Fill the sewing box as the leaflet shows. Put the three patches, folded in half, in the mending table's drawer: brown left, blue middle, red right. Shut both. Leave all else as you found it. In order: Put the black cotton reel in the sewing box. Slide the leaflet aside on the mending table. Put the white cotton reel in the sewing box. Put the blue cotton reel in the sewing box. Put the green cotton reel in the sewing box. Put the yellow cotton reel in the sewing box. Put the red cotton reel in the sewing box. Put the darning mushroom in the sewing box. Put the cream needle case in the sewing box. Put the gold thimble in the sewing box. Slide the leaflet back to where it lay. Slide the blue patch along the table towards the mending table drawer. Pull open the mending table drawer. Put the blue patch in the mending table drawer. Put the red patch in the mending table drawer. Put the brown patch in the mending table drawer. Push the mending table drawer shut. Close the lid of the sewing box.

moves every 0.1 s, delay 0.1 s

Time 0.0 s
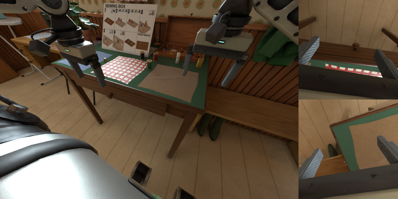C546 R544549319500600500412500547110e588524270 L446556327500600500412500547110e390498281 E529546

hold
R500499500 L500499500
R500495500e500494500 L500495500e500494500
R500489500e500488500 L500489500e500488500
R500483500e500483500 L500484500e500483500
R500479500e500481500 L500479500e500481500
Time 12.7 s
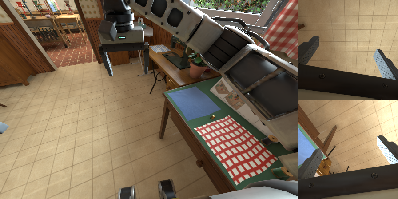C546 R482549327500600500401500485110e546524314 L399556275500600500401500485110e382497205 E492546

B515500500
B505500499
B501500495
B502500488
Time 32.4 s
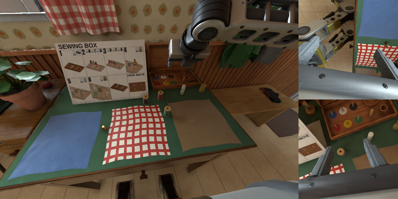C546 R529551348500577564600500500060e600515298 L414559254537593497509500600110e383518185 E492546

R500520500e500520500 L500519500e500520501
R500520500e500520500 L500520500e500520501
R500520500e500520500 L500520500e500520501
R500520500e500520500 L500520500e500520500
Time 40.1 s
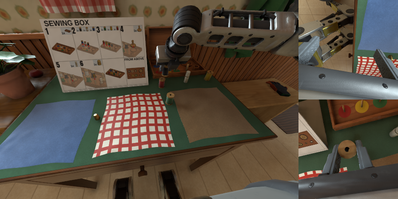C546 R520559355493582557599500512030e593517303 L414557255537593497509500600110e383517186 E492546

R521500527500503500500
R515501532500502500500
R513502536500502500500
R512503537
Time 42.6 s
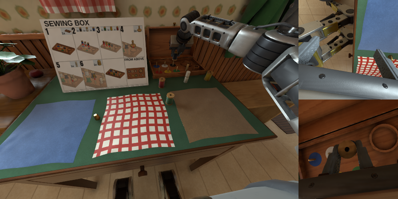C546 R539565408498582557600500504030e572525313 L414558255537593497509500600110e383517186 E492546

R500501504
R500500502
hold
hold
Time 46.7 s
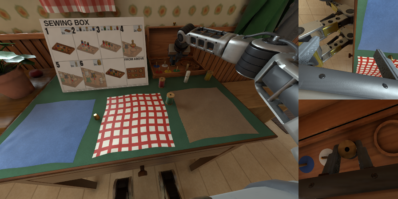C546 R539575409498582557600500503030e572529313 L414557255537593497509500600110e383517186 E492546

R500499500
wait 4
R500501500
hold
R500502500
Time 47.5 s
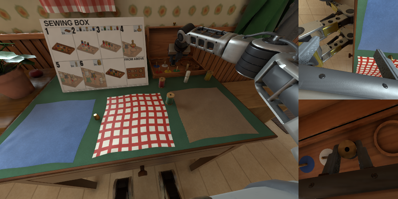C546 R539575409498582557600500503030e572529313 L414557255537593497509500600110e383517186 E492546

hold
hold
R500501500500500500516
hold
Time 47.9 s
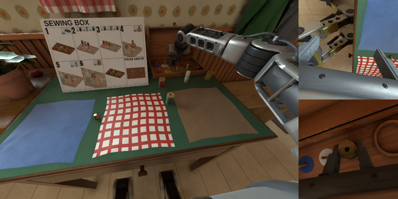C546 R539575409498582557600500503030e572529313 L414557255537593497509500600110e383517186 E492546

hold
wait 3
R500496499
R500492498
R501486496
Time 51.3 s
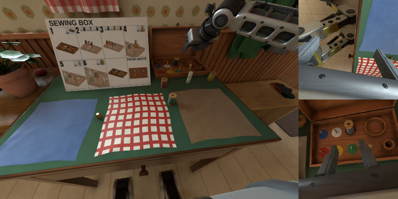C546 R548548382485571569598500521041e606521294 L413558254537593497508500600110e384516184 E492546

R510500497 L499500498500499500500 B499500511
R511500497500502500500 B500500512
R512500497500502500500 L500500499 B500500513
R513500497500502500500 L500500499 B499500514
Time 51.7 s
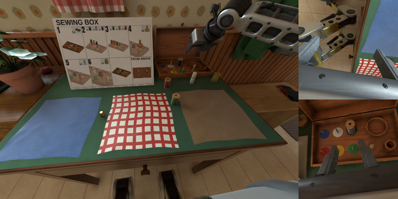C546 R552548381487571569598500518041e609521292 L413558253537593497507500600110e385516183 E492546

R515500496500503500500 L500500498 B499500515
R515500495500503500500 L499500498 B499500516
R516500495500503500500 L499500499500499500500 B500500516
R517500494500503500500 B500500517
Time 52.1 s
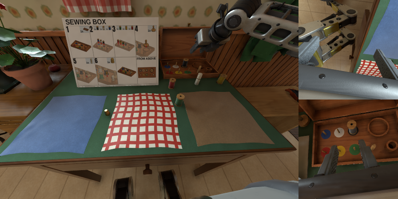C546 R559548379490571570599500514041e612522288 L413558252537593497507500600110e386516181 E492546

R518500494500504500500 L500500499 B499500519
R518500494500504500500 L499500498 B499500520
R519500492500503500500 B499500520
R521501492500503500500 L500500499500499500500 B499500520
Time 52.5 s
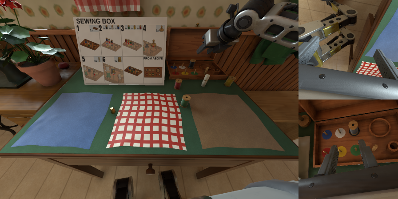C546 R566548376493571570600500509041e616523284 L413558252537593498506500600110e386516182 E492546

R522500491500504500500 B499500521
R521500491500505500500 L500500499 B499500522
R521500491500504500500 B499500523
R523500490500504500500 L500500499 B499500523
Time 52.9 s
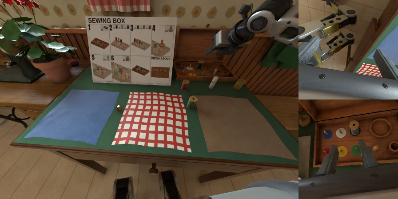C546 R575548373497571571600500503041e620525278 L413558251537593498505500600110e387516181 E492546

R523500488500505500500 L500500499 B499500523
R523500488500505500500 B499500523
R524500487500505500500 L499500499 B499500524
R524500487500504500500 B499500525
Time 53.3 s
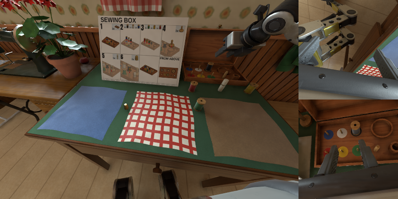C546 R585548368502571571600500496041e623526271 L413558251537593498505500600110e387516181 E492546

R523500487500504500500 B499500525
R523500486500505500500 B499500524
R524500485500505500500 B499500524
R524500484499505500500 B499500525
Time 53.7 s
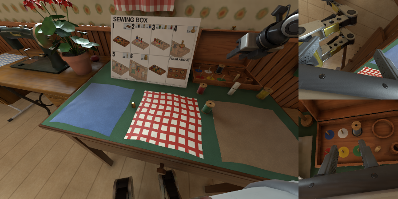C546 R596548362507571571599501490041e627528262 L412558251537593498505500600110e387516180 E492546

R523501484499505500500 B499500525
R522500484500505500500 B499500525
R523500483500505500500 B498500524
R523500483500505499500 B498500524
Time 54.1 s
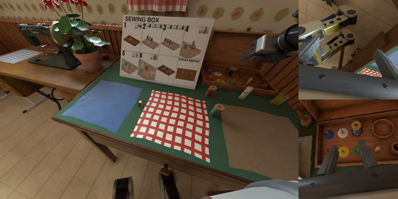C546 R606548355512571569598501482041e629530254 L412558251537593498505500600110e387516180 E492546

R522500482500505499500e502507481 B499500524
R521500482500505500500e501507481 B499500524
R521500482500505501500e500509482 B499500523
R520500482500505500500e500509482 L500500500 B499500523
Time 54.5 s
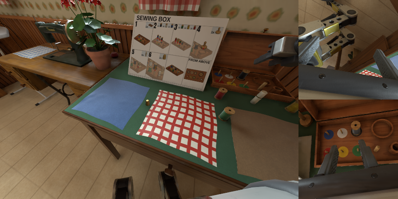C546 R616548347518571568597500475041e630532245 L412557251537593498505500600110e387516180 E492546

R519501482500505500500 L501500501 B499500522
R519500482500504500500 B499500522
R519500481499504500500 B499500521
R517500482499505500500 L500500501 B499500521
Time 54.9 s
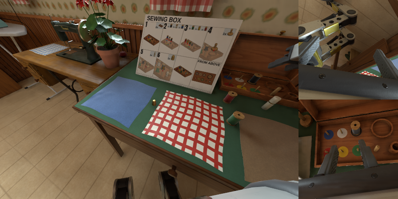C546 R626548338523571567594500467041e629537236 L413557251537593498505500600110e387516180 E492546

R516500483500505500500 B499500520
R516500483500504500500 L500500501 B499500519
R516500482500504500500 L501500501 B500500518
R515500483500504500500e497508486 B500500518
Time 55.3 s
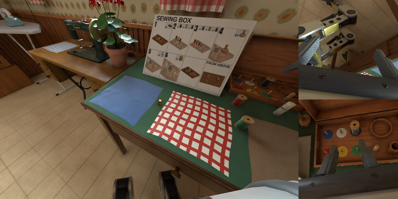C546 R632548331527571565592500462041e629538230 L413557251537593498505500600110e387516181 E492546

R513500484500504500500e497507488 L500500502500501500500 B499500517
R512500484500503500500e496507489 B499500516
R512500484500503500500 L500500501 B499500515
R511501486500503500500 L501501501 B499500514
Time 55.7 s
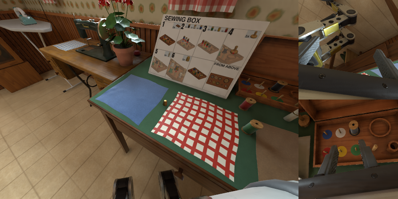C546 R639549323531571564590500456041e627543224 L413558252537593498506500600110e386516181 E492546

R510501486500503500500 L501501501 B499500512
R510500487500503500500 L501500502500501500500 B500500511
R509500488499503500500 B500500511
R508500489499503500500 L500500501 B500500510
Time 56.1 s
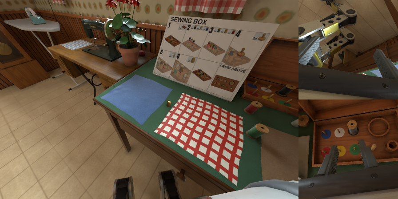C546 R643549318533571562588501452041e626544219 L413558253537593498507500600110e385516183 E492546

R507500490500502500500 L500500501 B500500509
R506500491500502500500 B499500507
R505500492 L501500502500501500500 B499500506
R505500492500502500500 L501499502 B500500505
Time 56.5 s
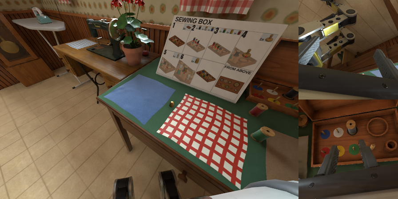C546 R646549313536571561586500449041e624545216 L413558253537593498507500600110e385516183 E492546

R504500494e499505498 B500500504
R503500495 L500500501 B500500503
R503499495500501500500 L501500501500501500500
R502500497 L501500502
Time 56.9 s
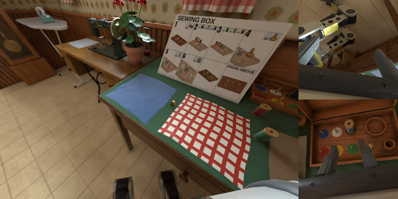C546 R648548310537571560585500448041e624545215 L413557254537593497508500600110e384516184 E492546

R502501498 L501501502
R501500498
L500500501
R500500499
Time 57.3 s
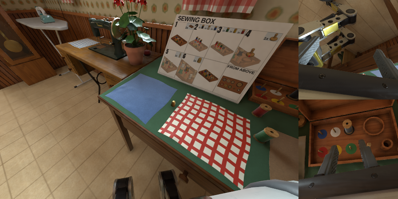C546 R649548309537571560585500447041e624545214 L414557254537593497509500600110e383517185 E492546

hold
hold
hold
E486500
E458500
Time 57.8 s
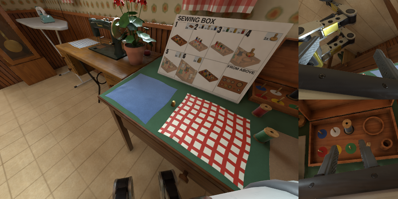C546 R649548309537571560585500447041e624545214 L414557254537593497509500600110e383517185 E492546

E427500
E409500
E412500
E436500
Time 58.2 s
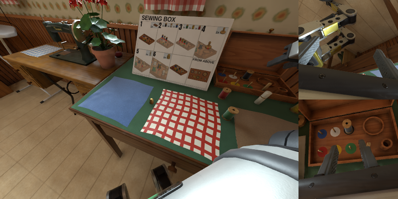C546 R618548349518571568597500475041e623545251 L410557227537593508479500598110e402517153 E475546

hold
hold
hold
hold
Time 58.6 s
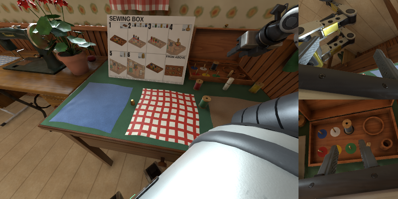C546 R597548367506571570600500491041e618545271 L412557212535593514463500593110e416517137 E465546

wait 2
R500499503501500501500
R500497507503501501503
R501494514506502502500
R502490520510503504497
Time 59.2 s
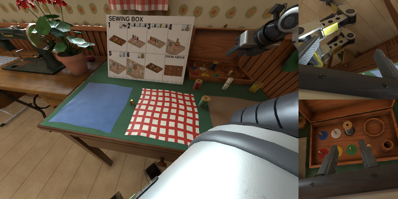C546 R597547369506570571600501491043e617545272 L412557212535593514463500593110e416517137 E465546

R504487524512504504500
R504486526514503505500
R503486526515502505500e497507508
R503485524515502504500
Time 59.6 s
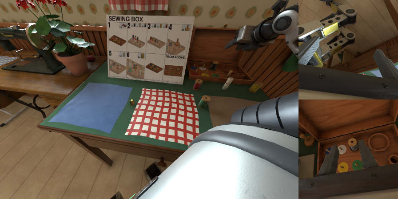C546 R598542379505557582599510487040e617546275 L412557212535593514463500593110e416517137 E465546

R502484522514501504500
R500484521514500505500
R499485520514500504500
R499485518513499504500
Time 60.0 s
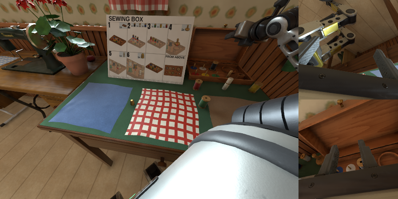C546 R598535390503536593597521489040e616548278 L412557212535593514463500593110e416517137 E465546

R498486517513498504500
R497487515512497503503e497507506
R496487513512496503500
R494486512512495503500
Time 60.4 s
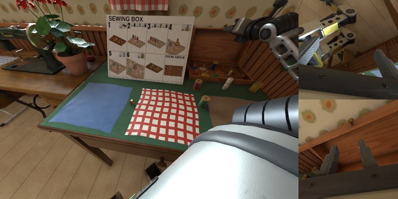C546 R597529398498518598596527497043e615551281 L412557212535593514463500593110e416517137 E465546

R493488510511494503496
R491490508510493503500
R490491507510492503500
R489492506509491502505
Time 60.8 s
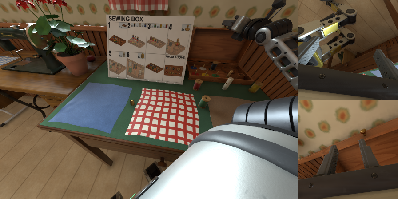C546 R594523402488501599594531511043e614550282 L412557212535593514463500593110e416517137 E465546

R488493504508491502500
R488494503507491502500e506475497
R492497502506494501500e507462495 Le501501500
R495498500504496501500
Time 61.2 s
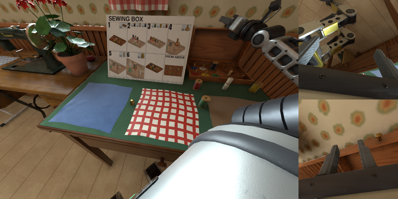C546 R589521404476490597591532526038e616544282 L412557212535593514463500593110e416517137 E465546

R491499499503494501500
R490500500503494500500
R490501500502494500500
R489500498503491501500
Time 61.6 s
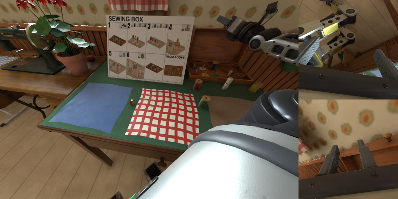C546 R586520404468485594589531535038e617528281 L412557212535593514463500593110e416517137 E465546

R485502496504488500500
R482504494503487500500
R482506493502486501500
R482508491502485500500
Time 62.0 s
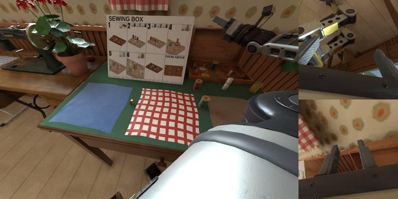C546 R579521402454480587581530550038e616521284 L412557212535593514463500593110e416517137 E465546

R482510489501485500500
R483511488500485499500
R484513486499485499500
R484515484497484499500
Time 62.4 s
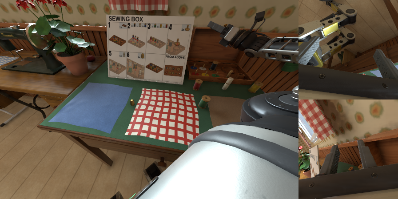C546 R571526396433479572566529569038e614519288 L412557212535593514463500593110e416517137 E465546

R485516483496483499503
R486517482496483498500
R487518480495484498496
R489520477494483498500
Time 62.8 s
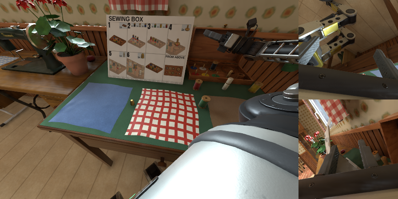C546 R564533388417485554547532582041e613518291 L412557212535593514463500593110e416517137 E465546

R491521476493483497500
R493522476492483497500
R495522475491483497500
R497520477491485496500
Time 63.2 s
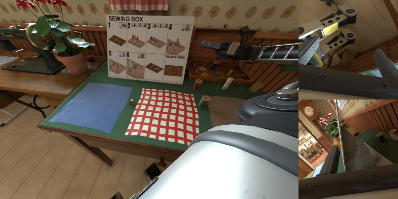C546 R561541379407492535530539587037e612518293 L412557212535593514463500593110e416517137 E465546

R498515480492487497500
R499510485494491498500
R500507491496494498500
R500503496
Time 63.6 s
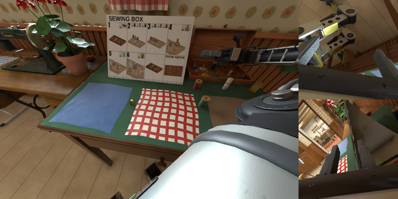C546 R560548370401499517515548586037e611518295 L412557212535593514463500593110e416517137 E465546

hold
R500500500
hold
R500500500
R498500501
R496500502
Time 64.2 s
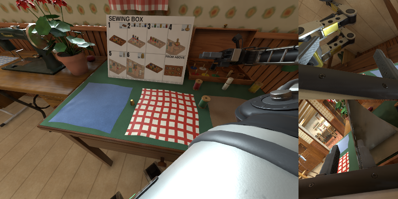C546 R560549369401501515513549586037e611518296 L412557212535593514463500593110e416517137 E465546

R491500504
R488501506500500500503
R485501507
R482501507500500500496
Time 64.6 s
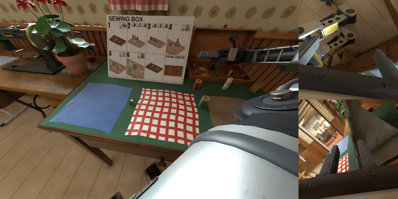C546 R557549371401501515513549586040e610519297 L412557212535593514463500593110e416517137 E465546

R481501506
R482501505500500500496
R482501504
R481501504500500500496
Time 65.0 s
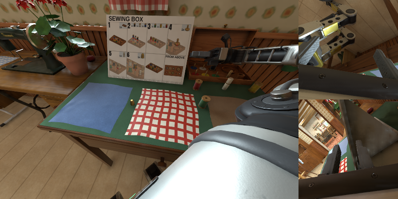C546 R549550374401501515513549586031e610521299 L412557212535593514463500593110e416517137 E465546

R483500504
R485500503500500500496
R490500502
R494500502
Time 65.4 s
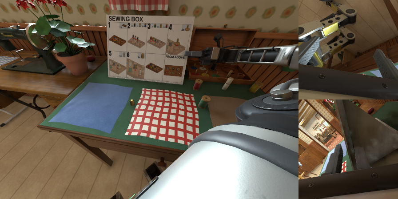C546 R541550375401501514513549586023e609523301 L412557212535593514463500593110e416517137 E465546

hold
hold
hold
R500500500500501500494
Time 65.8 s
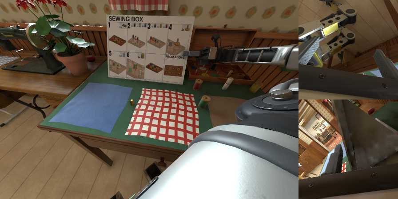C546 R540550376401501514513549586023e608523302 L412557212535593514463500593110e416517137 E465546

hold
R500500500500500500494
hold
R500500500500500500497
